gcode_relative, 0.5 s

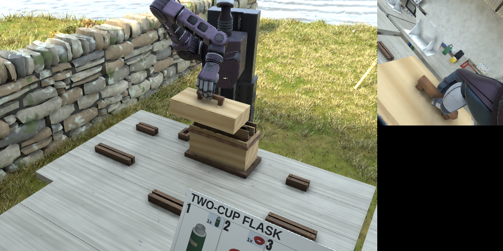R 453 58 316, 9 0 -100, 99 -5 9, 9, tips 13 27 104, 17 50 105, 4 48 105, -10 46 102, -22 45 91. Base. Camera 1652 400 893, -82 -29 -49, -34 94 1

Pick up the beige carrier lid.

G91 G1 X-13.8 Y7.8 Z-4.0 A0.3 B0.1 C0.0 S0.0
